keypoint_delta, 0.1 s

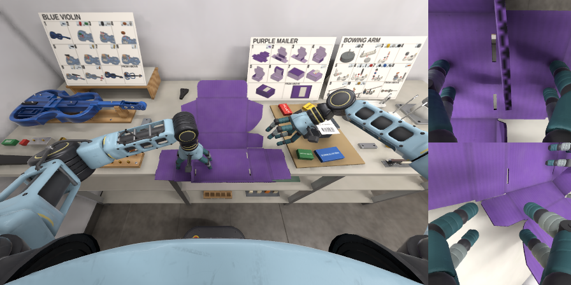R 243 453 348, -67 74 -1, -74 -67 -1, 51, tips 19 -32 131, 19 35 131, -19 33 131, -19 -35 131. L -82 526 268, 0 100 0, -100 0 0, 112, tips 19 65 131, 19 -64 131, -19 -65 131, -19 64 131. Base. Head 0 55. Camera 541, 0 82 57, 100 0 0

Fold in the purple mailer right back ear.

R512537538483490502498495502t500505500i500495500m500495500r500505500 L500511500515500499487500500t501496502i500500500m500501500r500494501 B500500500
